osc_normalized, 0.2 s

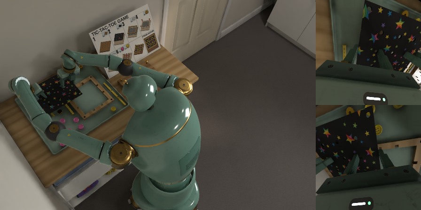R 706 78 84, 14 21 -97, -17 -96 -23, 58. L 740 251 84, 6 -25 -97, -21 -95 23, 57. Base. Camera -215 548 1386, 29 -44 -85, -79 -61 5

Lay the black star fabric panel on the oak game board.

[0.000, 0.000, 0.000, 0.000, 0.000, 0.000, -0.04, 0.000, 0.000, 0.000, 0.000, 0.000, 0.000, -0.02, -0.022, -0.030, 0.000]
